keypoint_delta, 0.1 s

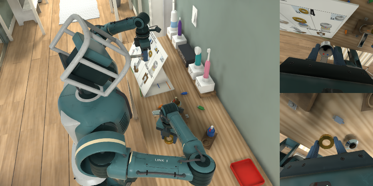R 53 1003 666, -1 100 1, 89 1 -46, 48. L -44 798 1052, -1 100 0, 22 0 -98, 44. Base. Camera 1062, -6 71 70, 100 9 0

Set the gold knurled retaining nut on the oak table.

R500524500509500495491500505 L500500500498499510502499490 B500500500
